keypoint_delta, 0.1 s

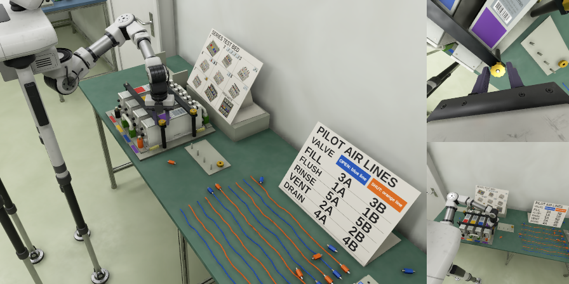R -208 930 1257, 0 100 0, 100 0 -1, 37. Base. Camera 1082, 0 64 77, 100 -1 0

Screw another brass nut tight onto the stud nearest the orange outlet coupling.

R501500500537500500463500500 B500500500
